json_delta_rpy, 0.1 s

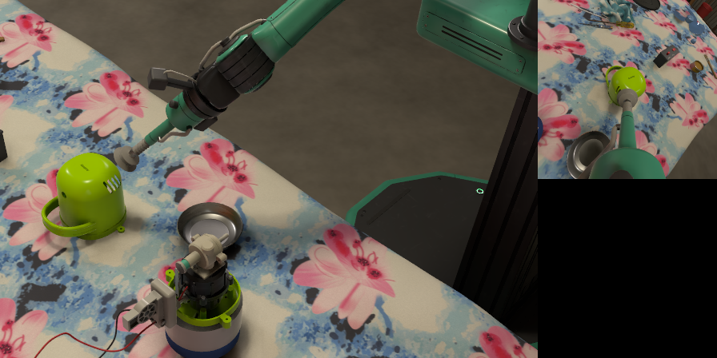R 351 631 137, 52 42 -74, 83 -45 33, 40. Camera -414 1194 976, 47 -56 -68, -73 -68 6

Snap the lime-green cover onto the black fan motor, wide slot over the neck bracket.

{"arm": {"position": {"x": 1.2, "y": 1.1, "z": -2.5}, "rotation": {"roll": 0.0, "pitch": -0.3, "yaw": 0.1}}}
